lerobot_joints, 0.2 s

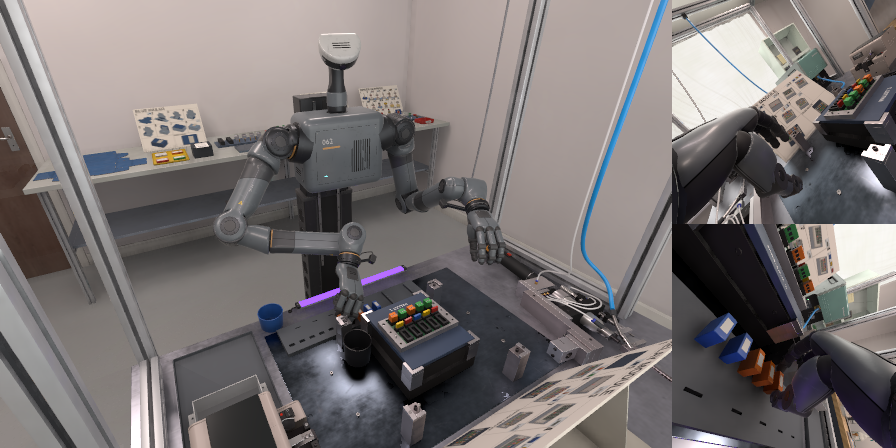R joints 26 46 -69 117 -12 -99 72, 483 -180 42, 11 -49 -86, 98 -9 17, 14, tips 17 25 123, 25 67 125, 6 44 75, -13 40 66. L joints -4 13 -2 130 29 -61 -11, 549 205 163, 42 -20 -88, -81 35 -47, 55, tips 17 -11 124, 27 -82 125, 6 -83 125, -16 -84 121. Torso joints 672. Base. Camera 1126 -445 692, -82 33 -47, 38 92 -3
{"right_j1.pos": 26.5, "right_j2.pos": 46.0, "right_j3.pos": -69.5, "right_j4.pos": 117.5, "right_j5.pos": -11.7, "right_j6.pos": -98.9, "right_j7.pos": 71.5, "right_grip.pos": 15, "right_thumb_x.pos": 16.5, "right_thumb_y.pos": 24.6, "right_thumb_z.pos": 123.2, "right_index_x.pos": 25.4, "right_index_y.pos": 67.4, "right_index_z.pos": 124.8, "right_middle_x.pos": 5.6, "right_middle_y.pos": 43.6, "right_middle_z.pos": 74.8, "right_ring_x.pos": -13.1, "right_ring_y.pos": 40.5, "right_ring_z.pos": 66.5, "left_j1.pos": -4.4, "left_j2.pos": 13.4, "left_j3.pos": -2.4, "left_j4.pos": 130.2, "left_j5.pos": 29.4, "left_j6.pos": -60.5, "left_j7.pos": -11.0, "left_grip.pos": 57, "left_thumb_x.pos": 16.9, "left_thumb_y.pos": -11.1, "left_thumb_z.pos": 123.9, "left_index_x.pos": 26.8, "left_index_y.pos": -82.4, "left_index_z.pos": 124.8, "left_middle_x.pos": 5.6, "left_middle_y.pos": -83.0, "left_middle_z.pos": 124.6, "left_ring_x.pos": -15.9, "left_ring_y.pos": -83.5, "left_ring_z.pos": 121.1, "t1.pos": 672.1, "forward.pos": 0.0, "left.pos": 0.0, "turn_left.pos": 0.0}

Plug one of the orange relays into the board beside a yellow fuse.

{"right_j1.pos": 26.5, "right_j2.pos": 46.0, "right_j3.pos": -69.4, "right_j4.pos": 117.4, "right_j5.pos": -11.4, "right_j6.pos": -98.8, "right_j7.pos": 71.5, "right_grip.pos": 11, "right_thumb_x.pos": 17.0, "right_thumb_y.pos": 28.5, "right_thumb_z.pos": 122.7, "right_index_x.pos": 25.4, "right_index_y.pos": 64.0, "right_index_z.pos": 123.8, "right_middle_x.pos": 5.6, "right_middle_y.pos": 43.7, "right_middle_z.pos": 75.0, "right_ring_x.pos": -13.3, "right_ring_y.pos": 40.5, "right_ring_z.pos": 66.0, "left_j1.pos": -4.3, "left_j2.pos": 13.4, "left_j3.pos": -2.4, "left_j4.pos": 130.1, "left_j5.pos": 29.4, "left_j6.pos": -60.5, "left_j7.pos": -11.0, "left_grip.pos": 58, "left_thumb_x.pos": 17.0, "left_thumb_y.pos": -10.9, "left_thumb_z.pos": 123.9, "left_index_x.pos": 26.6, "left_index_y.pos": -83.3, "left_index_z.pos": 124.8, "left_middle_x.pos": 5.6, "left_middle_y.pos": -82.7, "left_middle_z.pos": 124.7, "left_ring_x.pos": -16.3, "left_ring_y.pos": -83.9, "left_ring_z.pos": 121.1, "t1.pos": 672.1, "forward.pos": 0.0, "left.pos": 0.0, "turn_left.pos": 0.0}
